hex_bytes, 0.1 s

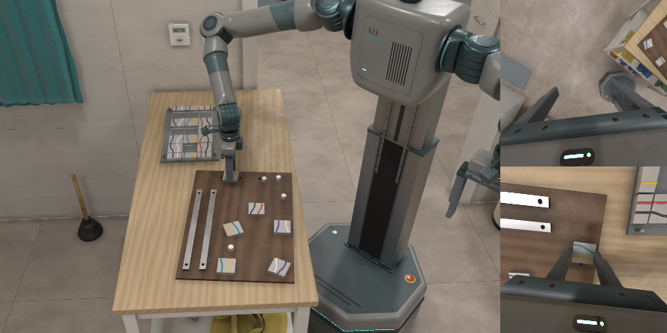R -74 1229 1405, 0 100 0, 9 0 100, 54. L 482 785 723, 0 100 0, -73 0 68, 128. Base. Camera 1262, 0 65 76, 100 0 0

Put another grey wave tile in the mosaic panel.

7FD8007D5800800800A36800800800800800800000800800800
